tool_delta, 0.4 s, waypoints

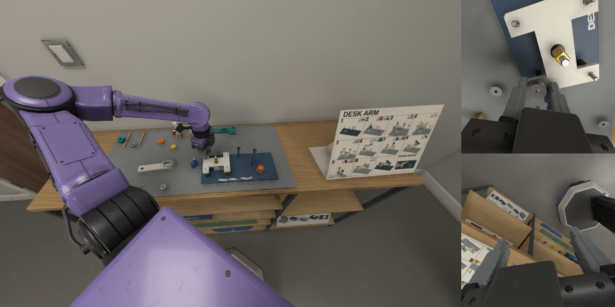R 468 313 21, 0 100 0, -64 0 -77, 94. L -109 533 424, 0 100 0, -38 0 -93, 33. Base. Head 34 52. Camera 615, 0 78 62, 100 0 0

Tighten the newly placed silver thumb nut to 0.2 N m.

R500500500 L500499500500500380500 B500500500
